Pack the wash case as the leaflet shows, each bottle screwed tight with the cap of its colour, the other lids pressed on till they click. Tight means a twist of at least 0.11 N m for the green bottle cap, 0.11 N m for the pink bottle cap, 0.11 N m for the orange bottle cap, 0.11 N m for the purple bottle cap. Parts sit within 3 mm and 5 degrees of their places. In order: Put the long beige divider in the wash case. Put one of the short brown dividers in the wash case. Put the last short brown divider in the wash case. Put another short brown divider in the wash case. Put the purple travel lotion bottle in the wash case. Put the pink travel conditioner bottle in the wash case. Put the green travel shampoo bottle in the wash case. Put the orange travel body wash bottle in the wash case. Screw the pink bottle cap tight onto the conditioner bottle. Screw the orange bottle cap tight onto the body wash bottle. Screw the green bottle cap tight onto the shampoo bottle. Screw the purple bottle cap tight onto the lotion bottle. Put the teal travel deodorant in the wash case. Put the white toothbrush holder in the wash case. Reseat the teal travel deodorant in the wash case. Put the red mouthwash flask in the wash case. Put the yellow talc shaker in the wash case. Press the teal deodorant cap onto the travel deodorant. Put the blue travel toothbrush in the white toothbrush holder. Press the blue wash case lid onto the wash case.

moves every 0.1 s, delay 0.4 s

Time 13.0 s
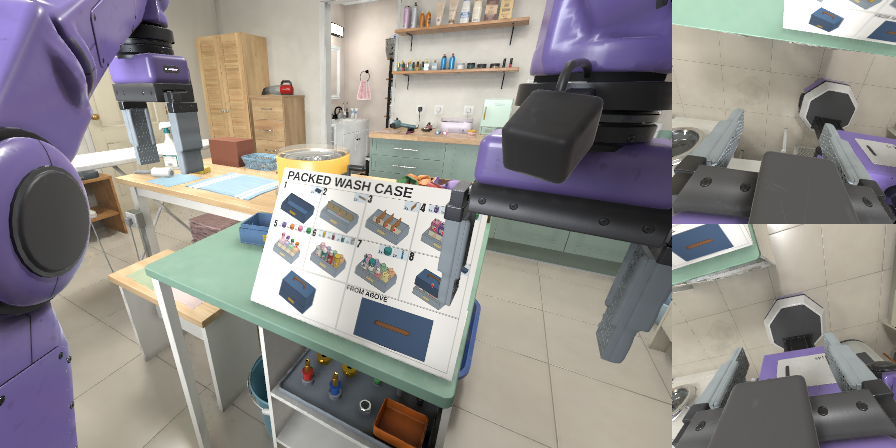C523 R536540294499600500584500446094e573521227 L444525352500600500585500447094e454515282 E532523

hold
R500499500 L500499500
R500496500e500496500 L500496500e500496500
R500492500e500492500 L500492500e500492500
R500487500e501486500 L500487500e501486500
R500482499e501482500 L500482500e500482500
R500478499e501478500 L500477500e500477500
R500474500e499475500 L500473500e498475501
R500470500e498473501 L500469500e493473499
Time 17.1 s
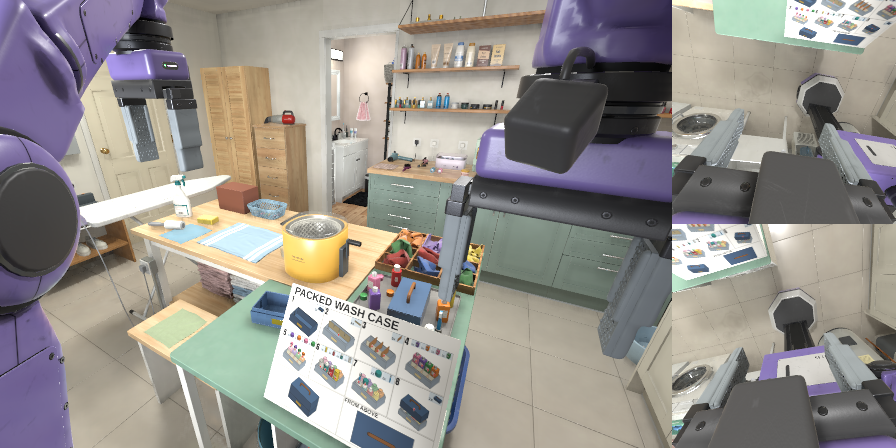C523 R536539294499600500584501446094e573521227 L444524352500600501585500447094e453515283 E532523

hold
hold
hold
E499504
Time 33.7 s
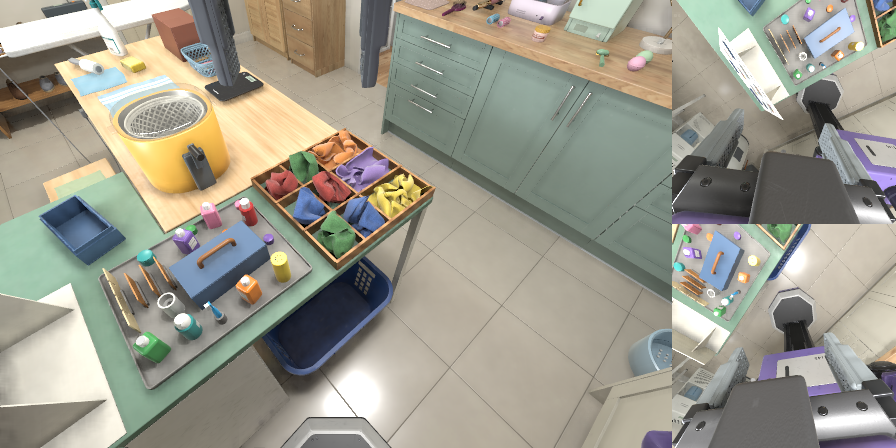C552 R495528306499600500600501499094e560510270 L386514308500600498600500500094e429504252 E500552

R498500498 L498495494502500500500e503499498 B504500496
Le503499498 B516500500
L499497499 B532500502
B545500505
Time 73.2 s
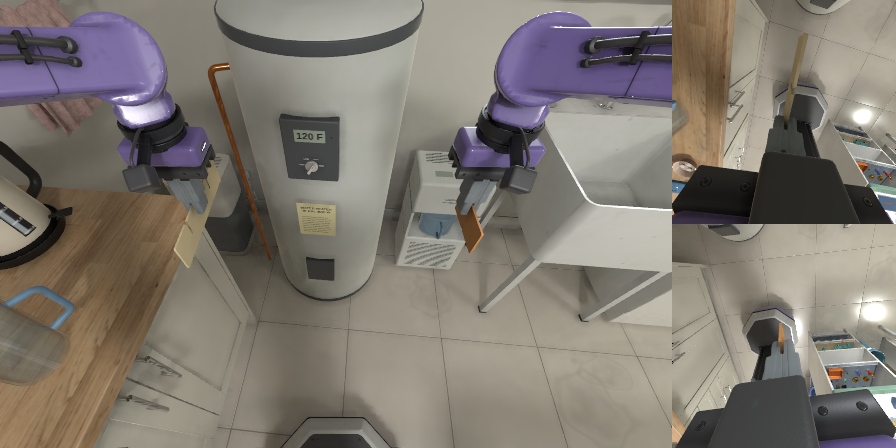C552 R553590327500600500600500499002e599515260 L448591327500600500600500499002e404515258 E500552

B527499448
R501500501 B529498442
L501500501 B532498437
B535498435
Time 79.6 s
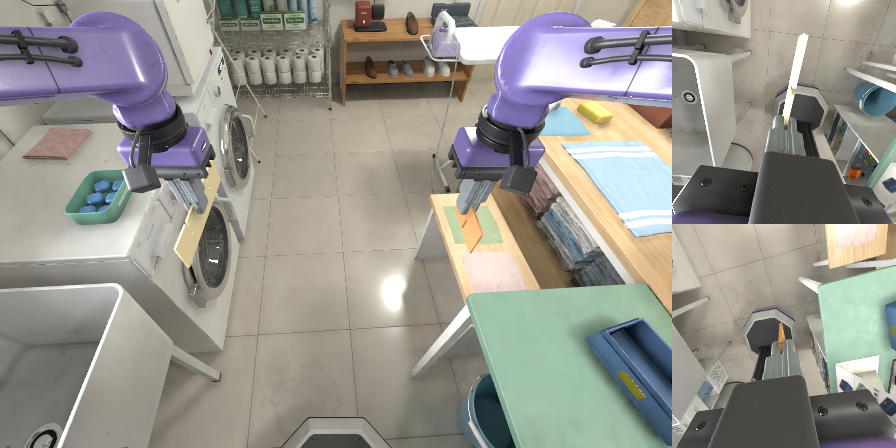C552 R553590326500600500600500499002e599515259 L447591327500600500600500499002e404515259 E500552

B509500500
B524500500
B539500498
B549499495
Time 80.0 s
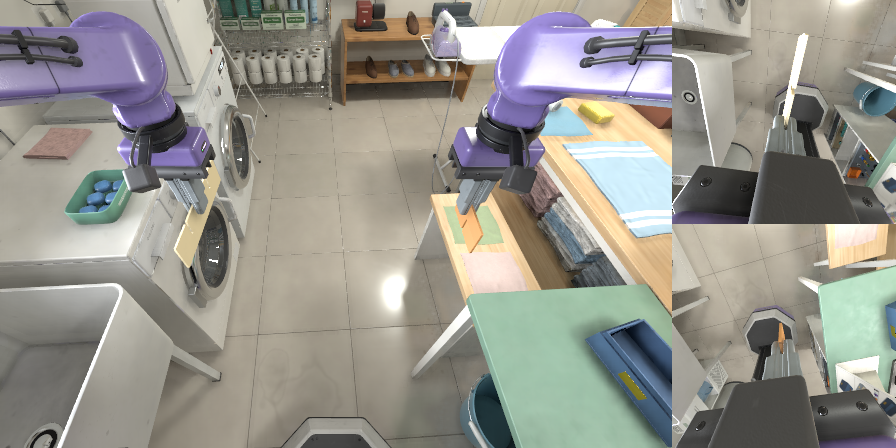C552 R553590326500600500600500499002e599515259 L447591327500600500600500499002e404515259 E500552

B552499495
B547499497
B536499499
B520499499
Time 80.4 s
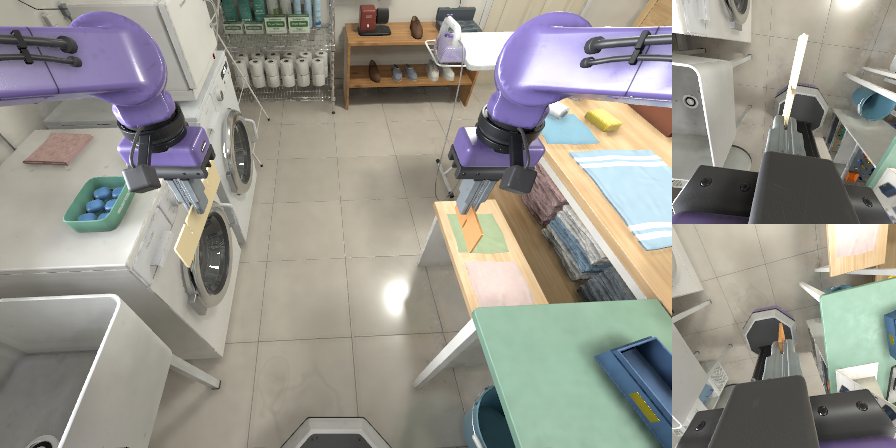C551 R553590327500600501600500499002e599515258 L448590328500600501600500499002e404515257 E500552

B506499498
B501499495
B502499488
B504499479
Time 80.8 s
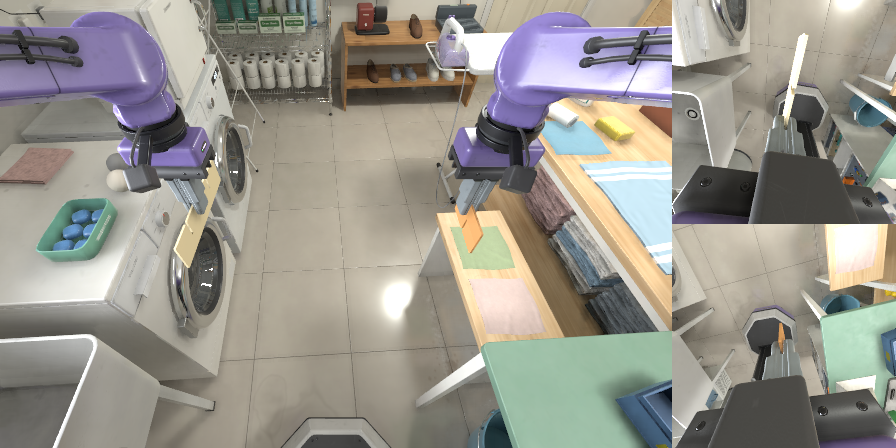C552 R553591326500600499600500499002e599515256 L447591327500600499600500499002e404515255 E500552

R501502504 B505499471
L502501503 B507499464
B508499457
R501499498 B509499450
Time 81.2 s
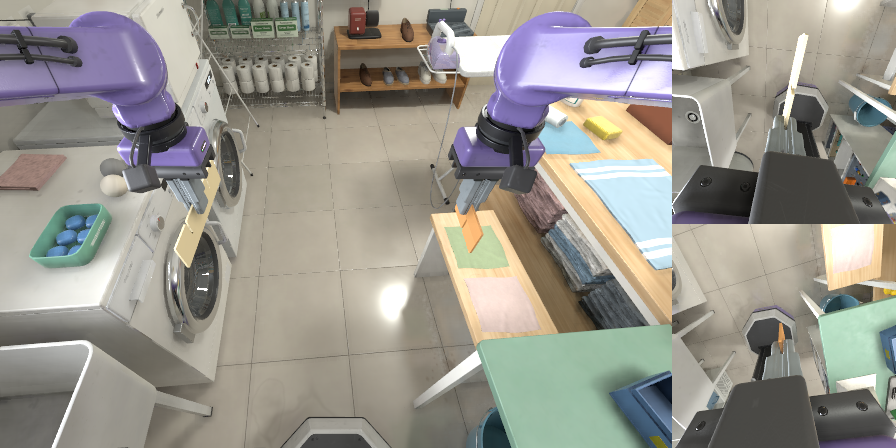C552 R553590327500600500600500499002e599515260 L448591327500600500600500499002e404515259 E500552

B510499444
R501500500 B512499438
B513499433
B514499429
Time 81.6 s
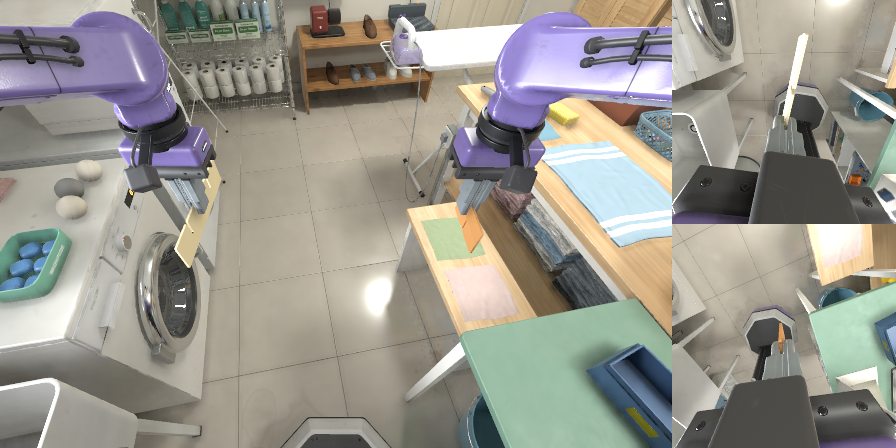C552 R553590326500600500600500499002e599515260 L448591327500600500600500499002e404515256 E500552

R502500499 L501500500 B514498425
B514498421
B515498419
L501499500 B516498418
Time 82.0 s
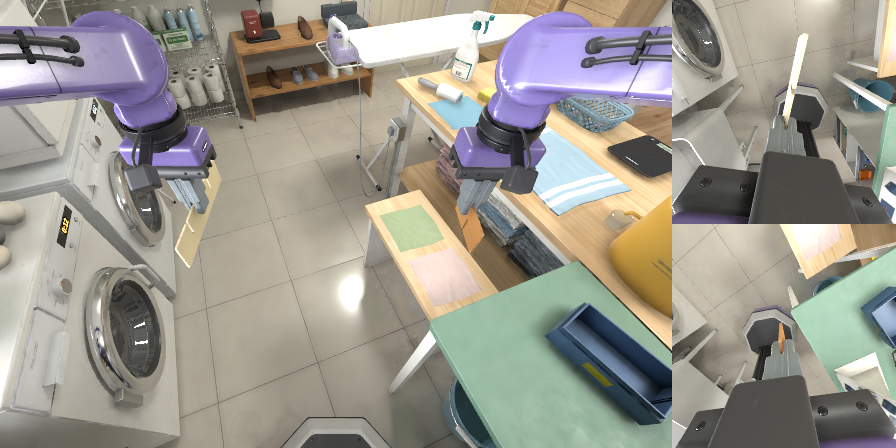C552 R553590326500600500600500499002e598515261 L448591327500600500600500499002e403515255 E500552

B516498417
B516498416
B516498415
B515498415
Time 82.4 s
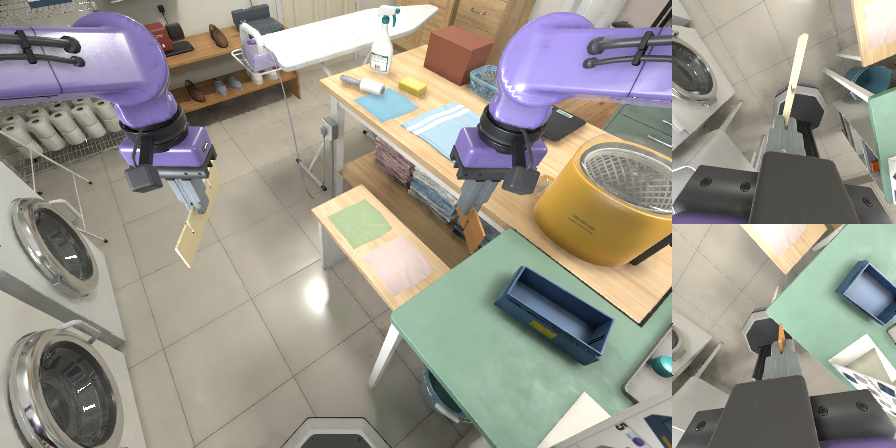C552 R553590326500600500600500499002e598515261 L448591327500600500600500499002e403515255 E500552

B515498417
B515498419
B515498422
B514498425
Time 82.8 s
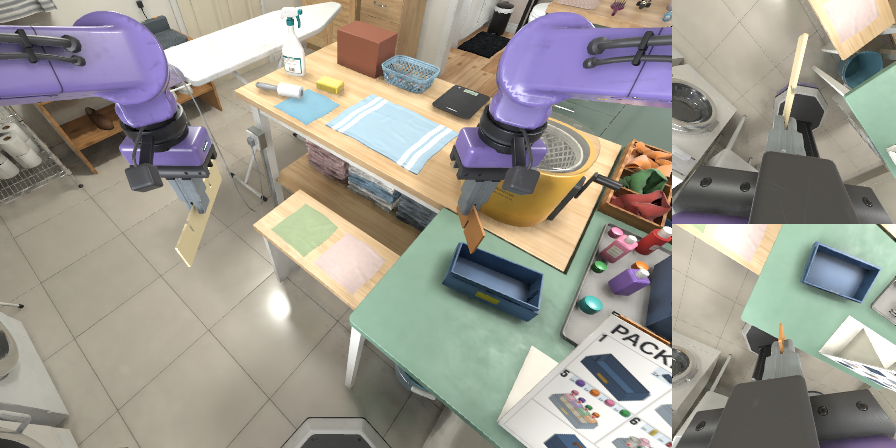C552 R553590326500600500600500499002e598515261 L448591327500600500600500499002e403515255 E500552

B513498429
B512498434
B511498439
B510498444
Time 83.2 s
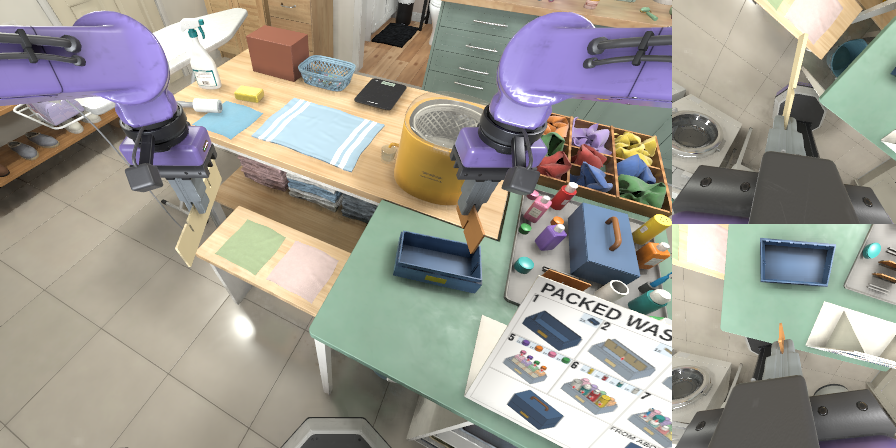C552 R553590326500600500600500499002e598515261 L448591327500600500600500499002e403515255 E500552

R499500500 L499500499 B509498449
B507498456
B506498463
R499499499 B505498469
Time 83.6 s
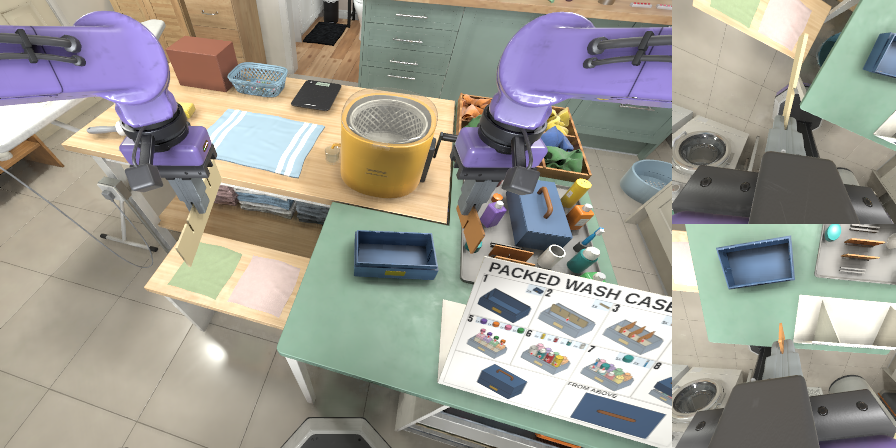C552 R553590326500600500600500499002e599515259 L448591327500600500600500499002e404515259 E500552

B504498476
L499500499 B502498484
R498500500 L498500499 B501498491
hold
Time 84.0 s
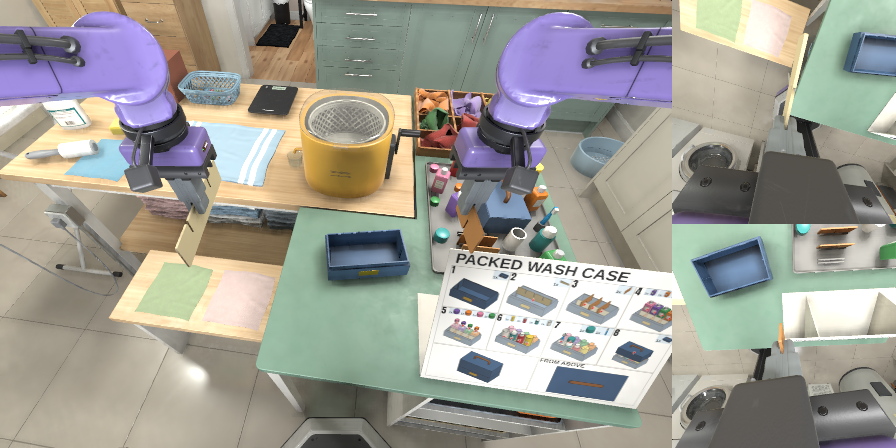C552 R553590326500600500600500499002e599515260 L448591327500600500600500499002e404515257 E500552

hold
hold
hold
L501500500 B500500500
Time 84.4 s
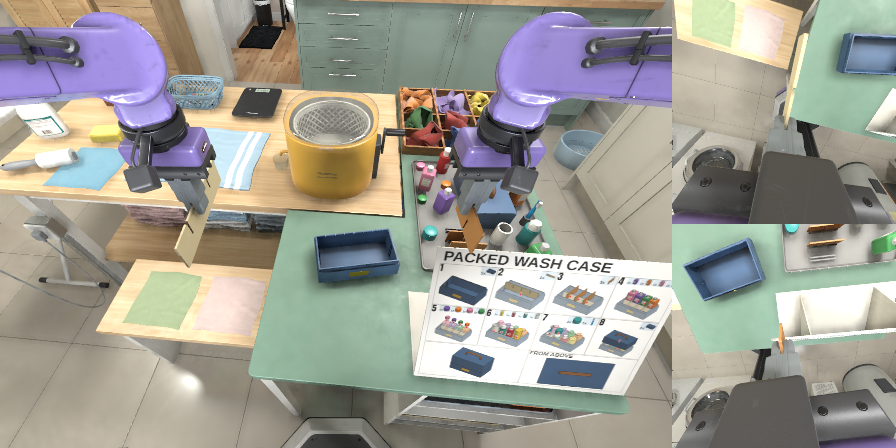C552 R553590326500600500600500499002e599515259 L447591327500600500600500499002e404515258 E500552

L505502502500503500500
L509506504500506500500
L516510508500511500500
L523514510500514500500
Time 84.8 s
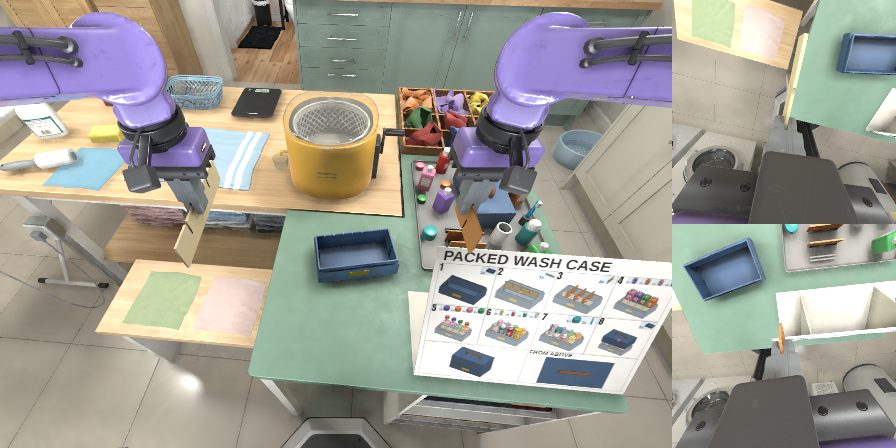C552 R553590326500600500600500499002e599515259 L447591327500600500600500499002e404515259 E500552

L530517512500518500500
L533519512500520500500
L535520513501521499500
L536521513501521499500e516513531
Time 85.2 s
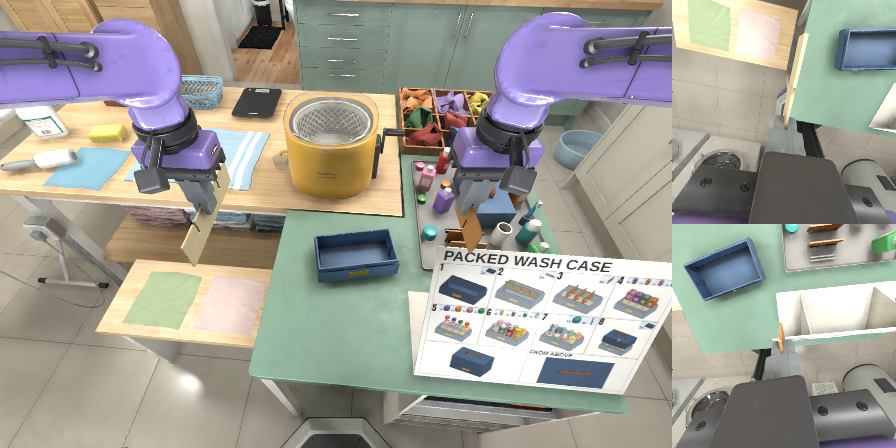C552 R553590326500600500600500499002e599515259 L451593329500600500600500490002e406515261 E500552

L536521513501522499500
L535521514500522499500
L535521514500522499500
L534521514500522499500
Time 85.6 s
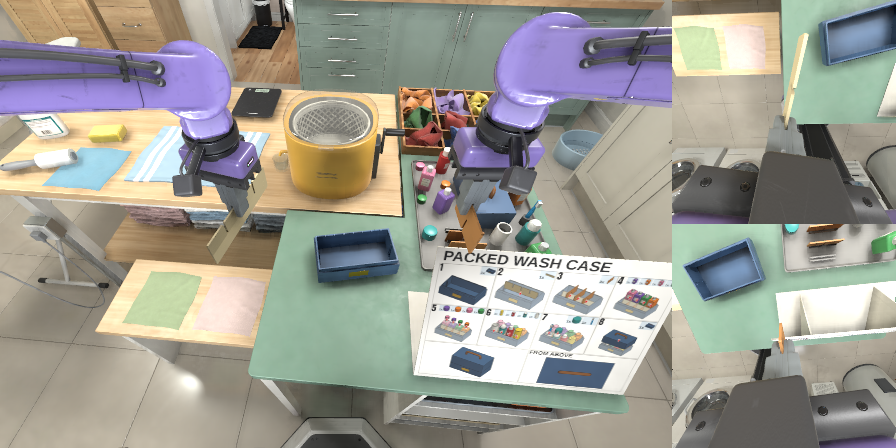C552 R553590326500600500600500499002e599515259 L462600333499600500595501468002e411517271 E500552

L534521514501521500500
L534521514501521500500
L534520514501522500500e522522524
L534520514501522499500
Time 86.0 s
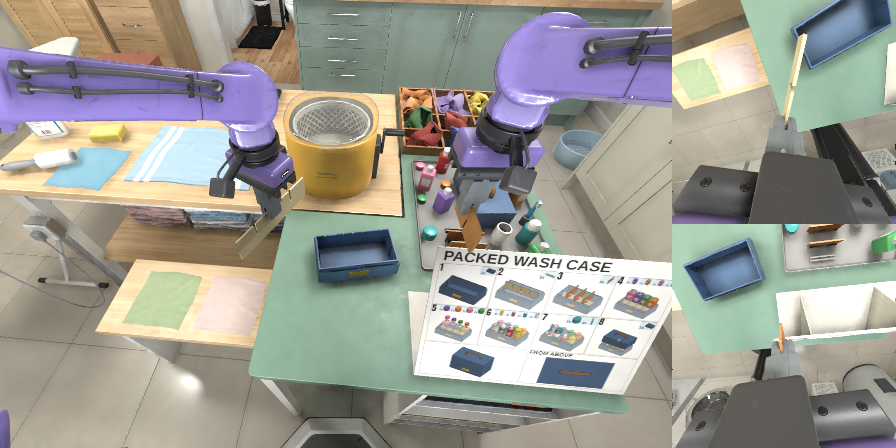C552 R553590326500600500600500499002e599515259 L474607338500600499583500444002e418522281 E500552

L533520515500522499500
L533520515500522499500
L533520515501522500500
L533522514501521500500
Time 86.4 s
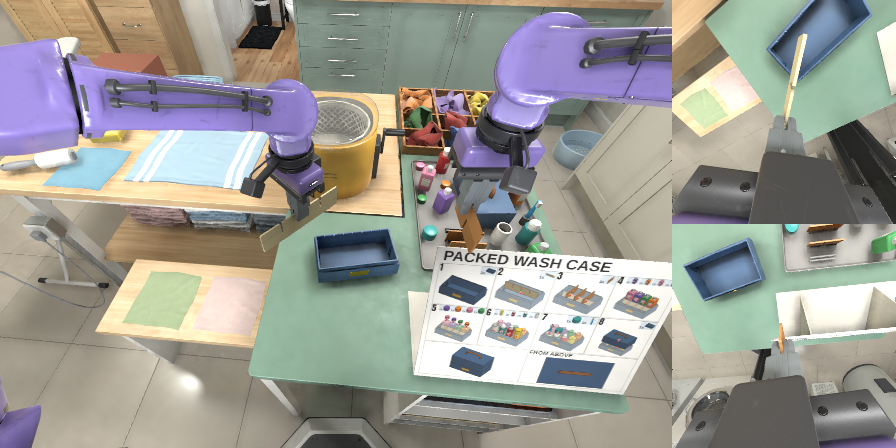C552 R553590326500600500600500499002e599515259 L486614343499600500566500425002e426529290 E500552

L532527513501519500500
L530533512501517499500
L527541510501515499500
L523547508501513499500e523538512
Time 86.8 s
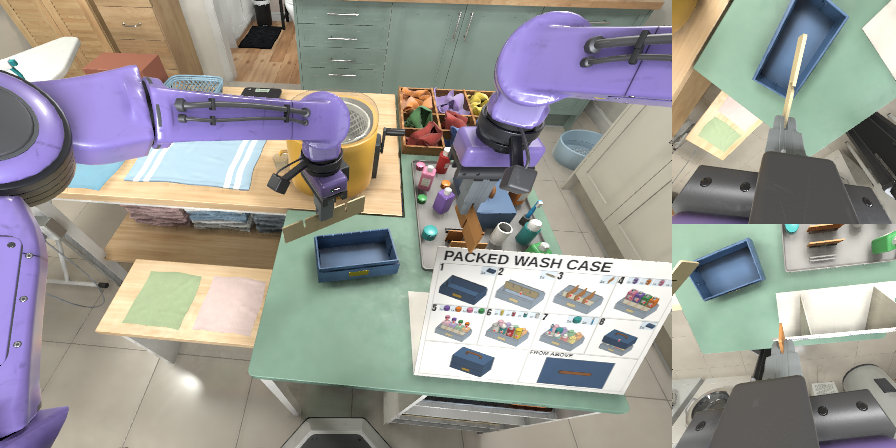C552 R553590326500600500600500499002e599515259 L497621348500600500544500410002e435537297 E500552

L520548507501511500500e522539510
L519545506501509500500
L515537505501507500500
L511529505501505500500
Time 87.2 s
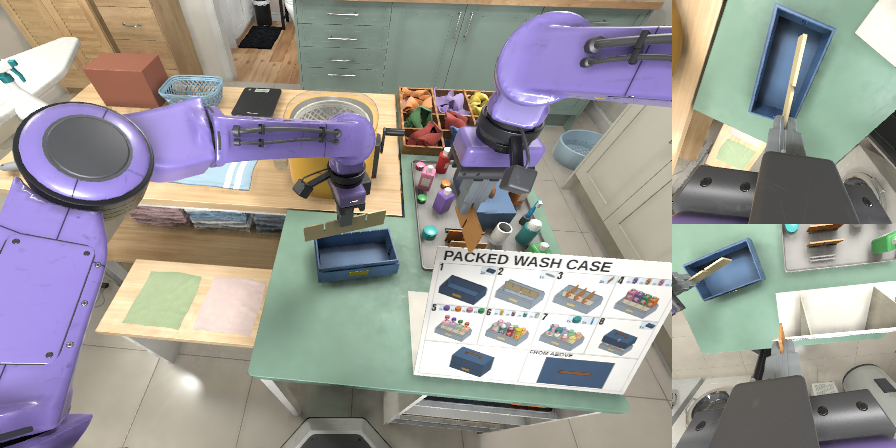C552 R553590326500600500600500499002e599515259 L507633352500600500525500403002e445547302 E500552

L506517504
hold
hold
hold
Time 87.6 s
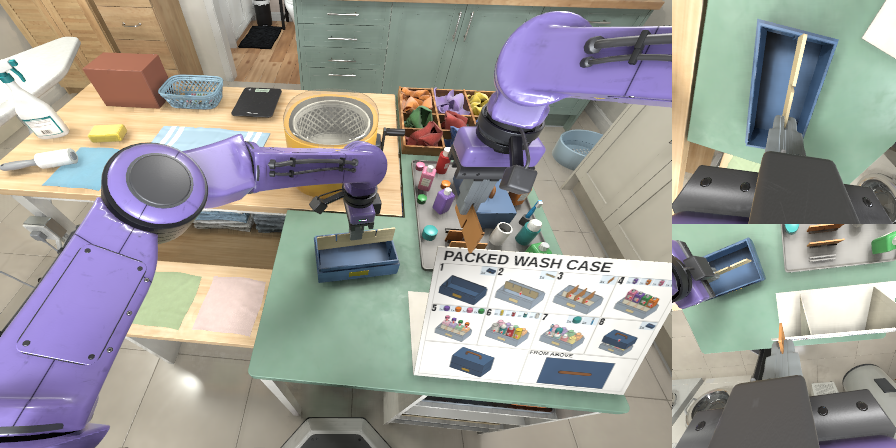C552 R553590326500600500600500499002e599515259 L514648354500600500515500401002e453560305 E500552

L498500499
L497500499500501500500
L496500499
L496500499
L497500499499500500500
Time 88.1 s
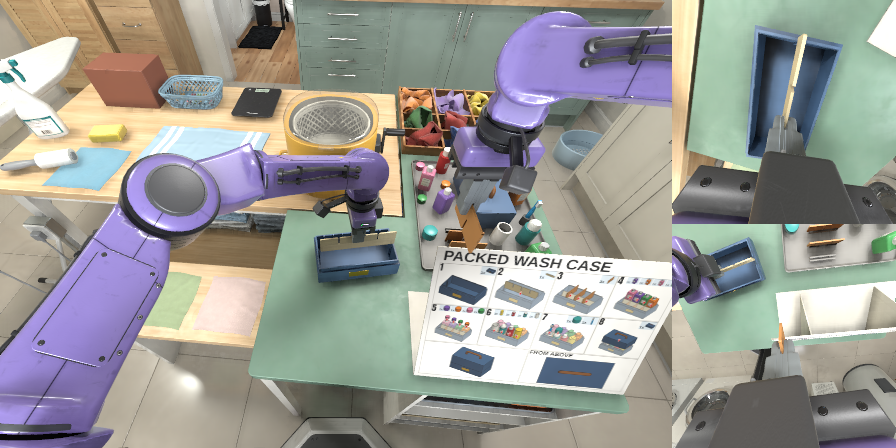C552 R553590326500600500600500499002e599515259 L515651354500600500514500401002e455564305 E500552

hold
hold
hold
hold
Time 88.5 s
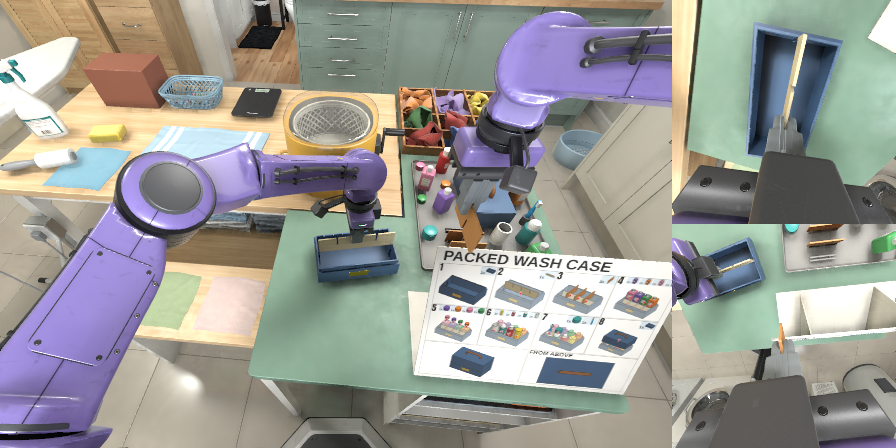C552 R553590326500600500600500499002e599515259 L514651354500600500513500401002e454563305 E500552

L500501500
L499502500
L500504500
L500506500
L500507500
L499508501
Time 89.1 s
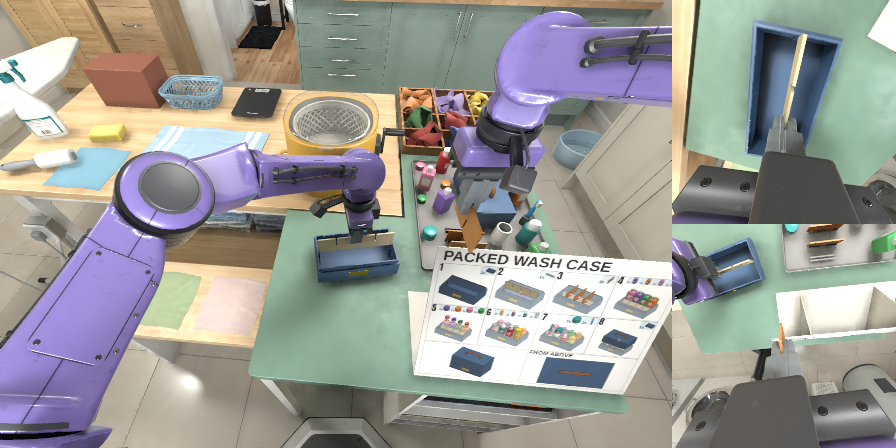C552 R553590326500600500600500499002e599515259 L513651354500600500513500401002e453563305 E500552

L499507501
L500507500
L500507500
L500507500
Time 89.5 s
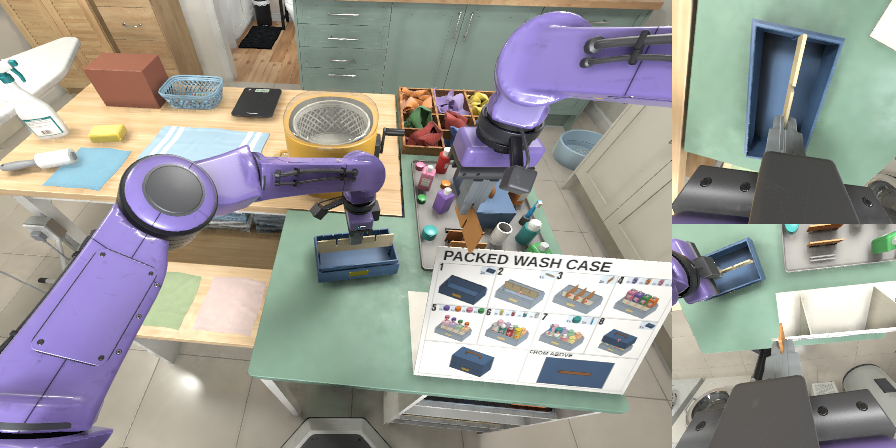C552 R553590326500600500600500499002e599515259 L513653354500600500513500401002e454564305 E500552

L500507500
L500507499
L500507499
L500507500
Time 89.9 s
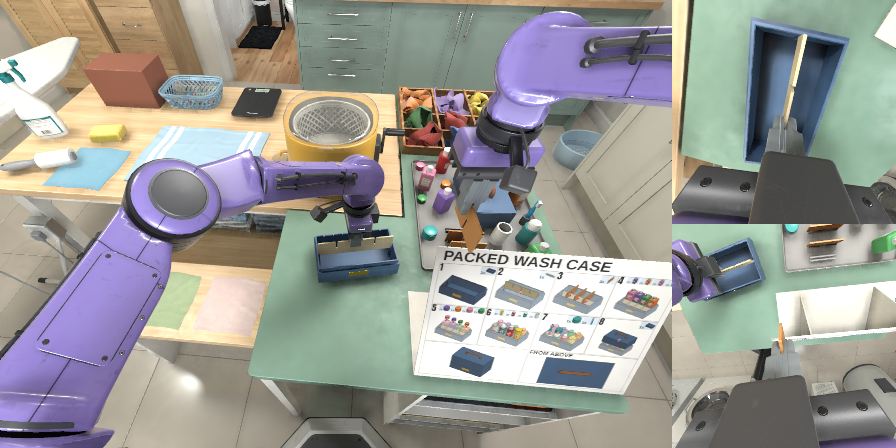C552 R553590326500600500600500499002e599515259 L513655354500600500513500401002e454566305 E500552

L500507500
L500507500
L500507500
L500507500501499500500
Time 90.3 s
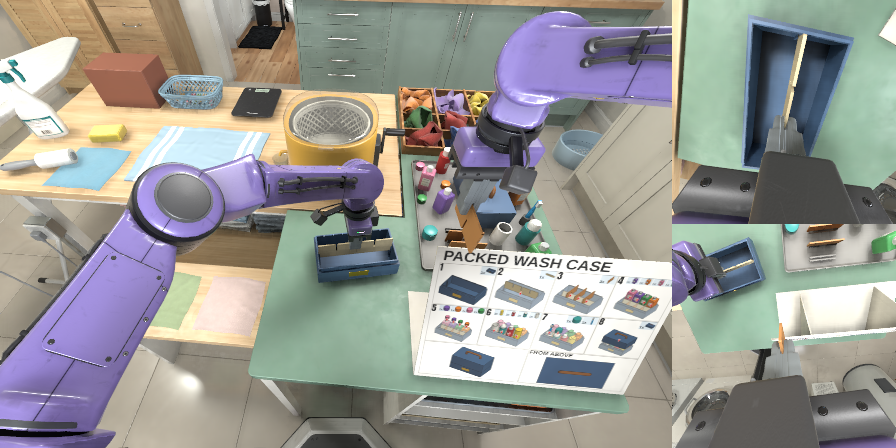C552 R553590326500600500600500499002e599515259 L513658354500600500513499401002e455567305 E500552

L500507500
L500507499
L501507499500500500500
L501507500
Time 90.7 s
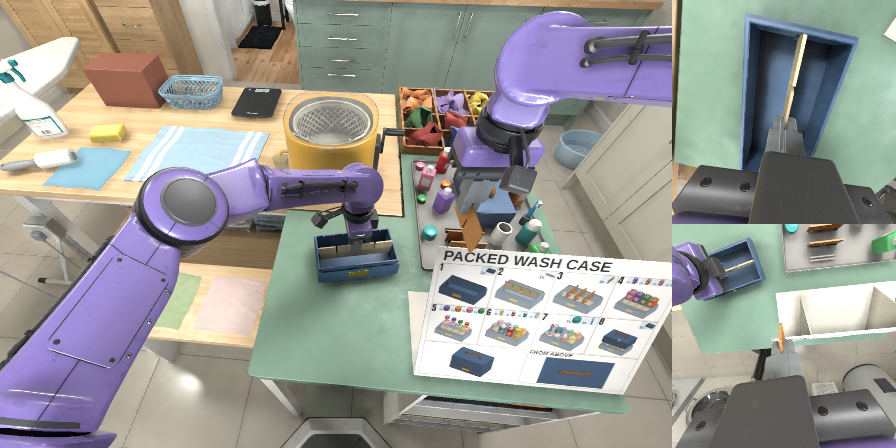C552 R553590326500600500600500499002e599515259 L514660354500600499513499401002e456569305 E500552

L501507500
L500506500
L500506500
L500505500
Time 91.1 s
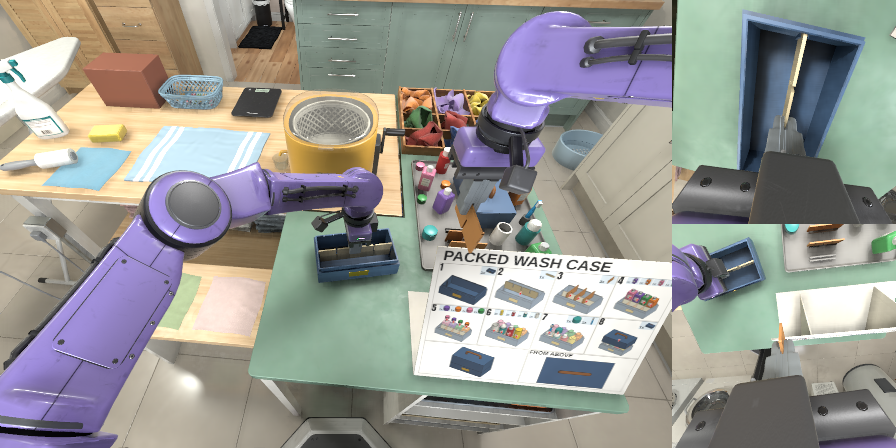C552 R553590326500600500600500499002e599515259 L514663354500600500513500401002e456570305 E500552

L500500500
hold
hold
hold
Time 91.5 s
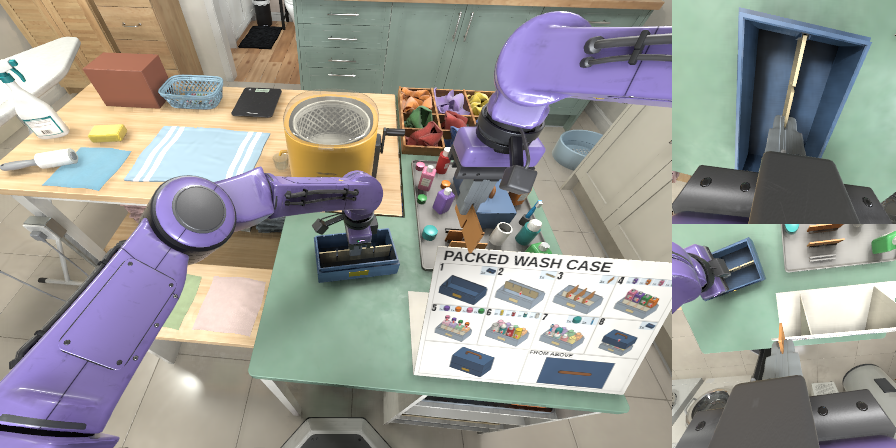C552 R553590326500600500600500499002e599515259 L514665354500600500513500401002e457572305 E500552

hold
hold
L500500500500500500520
hold
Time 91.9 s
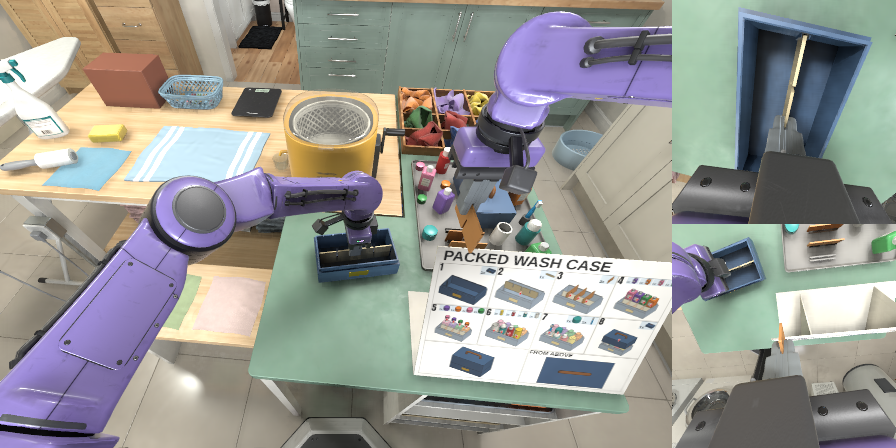C552 R553590326500600500600500499002e599515259 L514665354500600500513500401002e457572305 E500552

hold
hold
hold
hold
L499492500
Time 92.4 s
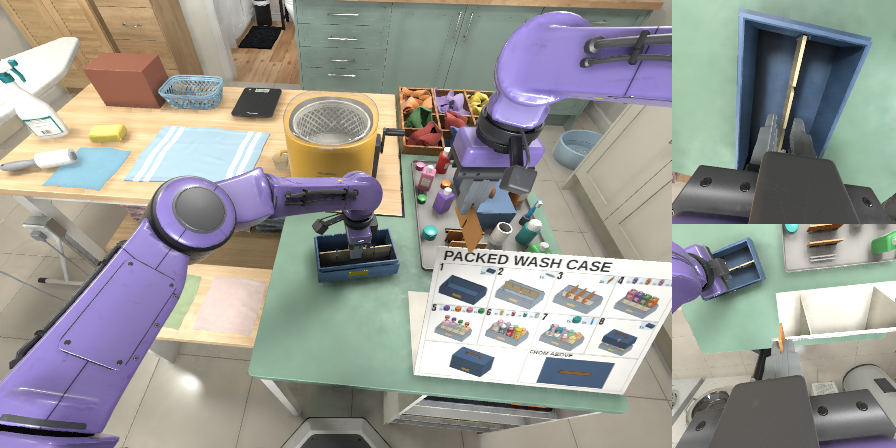C552 R553590326500600500600500499002e599515259 L514665354500600500513500401022e457572305 E500552

L500484500
L500471500
L499464499
L496457498500497500500
L491457496500494500500
L482460492500489500500e477466497
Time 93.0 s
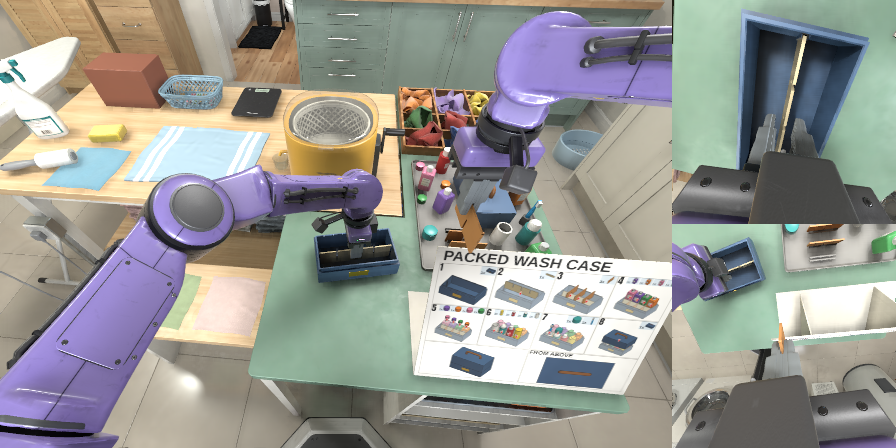C552 R553590326500600500600500499002e599515259 L514663354500600500514500401022e456570305 E500552

L474465489499484500500
L469469486499481500500
L467471486499480500500
L465472486499479501500
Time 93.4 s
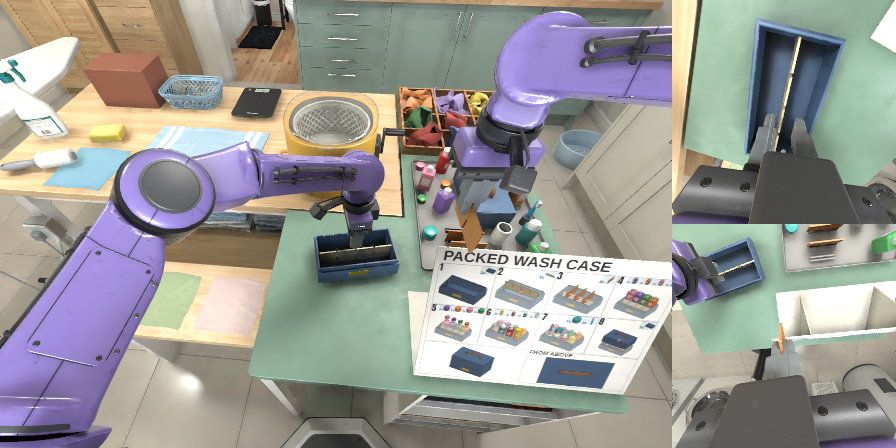C552 R553590326500600500600500499002e599515259 L513650354501600501516501401022e453560305 E500552

R499500501 L465472486499479501500
R495502505 L466472486499479500500
R490505511500499500500 L466472486499479500500e471471482
R483509519500497500500 L465472486499479500500e471473480
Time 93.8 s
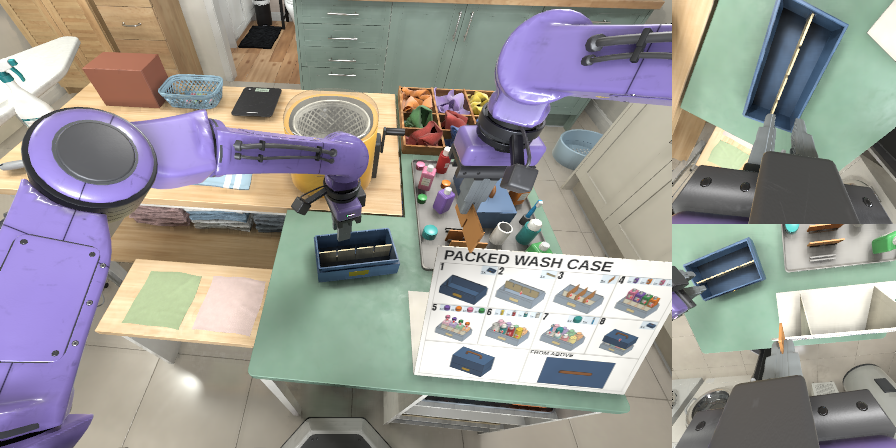C552 R553590326500600500600500499002e599515259 L503638350501600501535500406022e443547302 E500552

R478512526500496500500 L464472486499479501500e472474478
R473516533500496500500 L465472486499479501500
R470518538501496500500 L466472486499479501500
R467520539501496500500 L467472486499479500500
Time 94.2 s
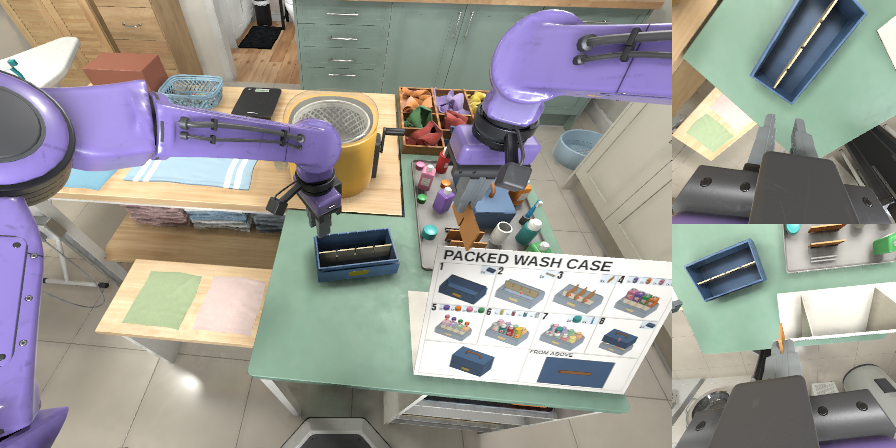C552 R551590328500600500600500500002e597515261 L492628345501600501557500418022e433536297 E500552

R465520539501495501500 L466472486499479500500
R465519538501495501500 L466471486500479500500
R468519537501495501500e470524534 L466471487500479501500
R472524532501496500500e473526531 L467472487499479501500
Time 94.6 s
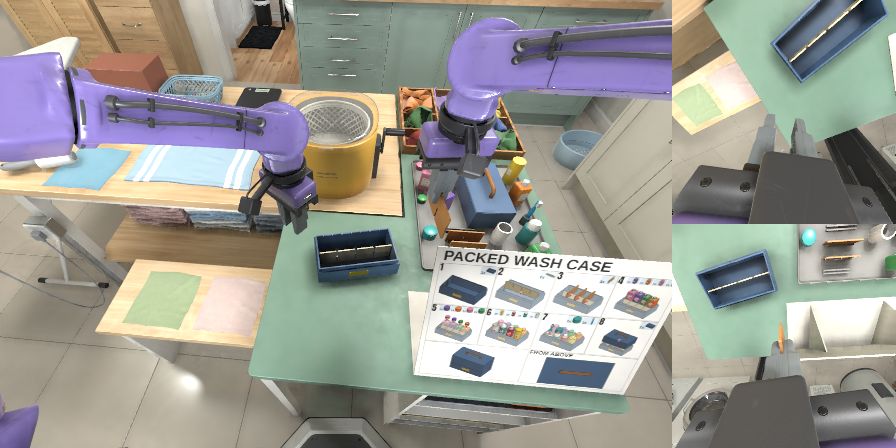C552 R543596338501600499600499504002e589517272 L480619340500600501576500435022e424527288 E500552

R478531527501497500500 L467472486499479501500
R486539518 L468472485499479500500e480489469
R493546511 L468472485499479500500
R497551505 L469473486499480500500
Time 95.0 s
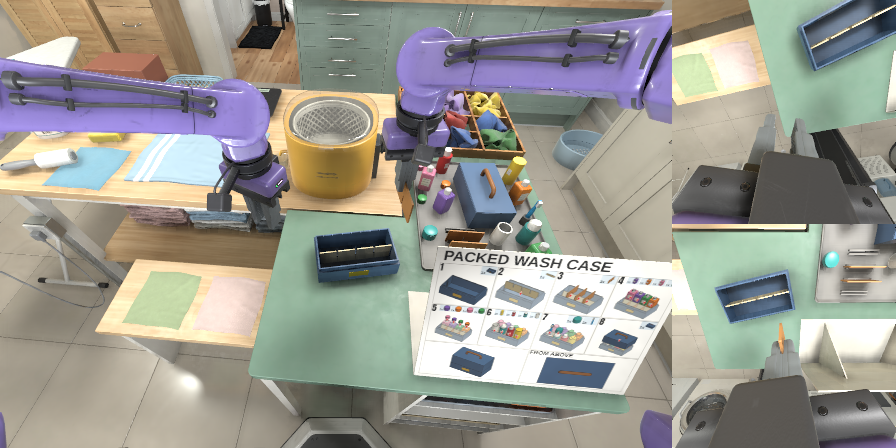C552 R532602351500600499600500510002e577524285 L469609336500600501589500455022e417520278 E500552

R499554504 L471475488500482501500
R499554504 L476480491500485501500
R500553505e495528515 L481485493499489501500
R500550505 L489492496499493500500
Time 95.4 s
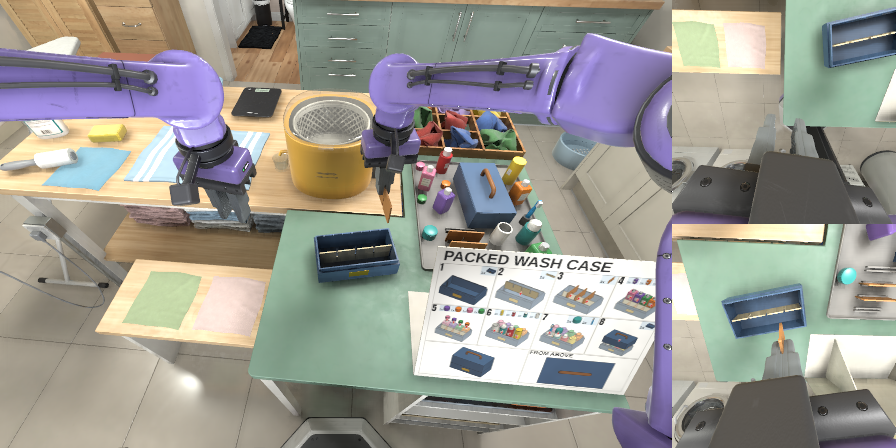C552 R526615359501600499599499513002e571533294 L458599331500600501598500479022e410516267 E500552

R500547504 L495496499
R500538503
R501529502
R501517501
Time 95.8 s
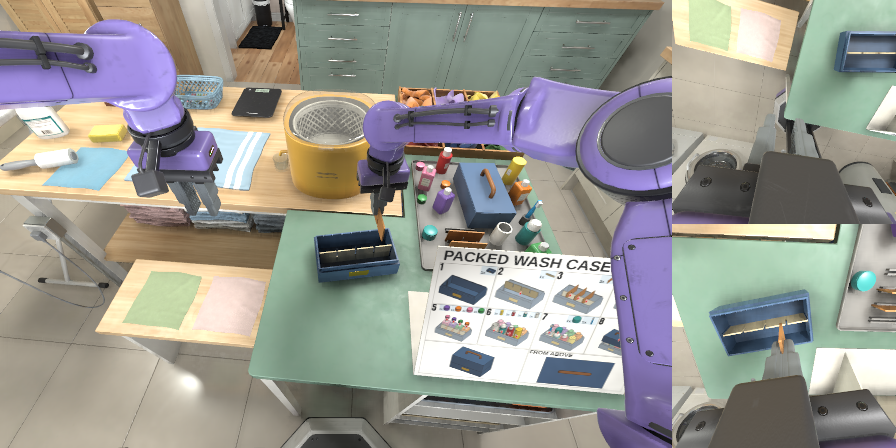C552 R525633360501600499599499512002e568541299 L449592327500600501600500497022e407513258 E500552

L500500499
hold
hold
hold
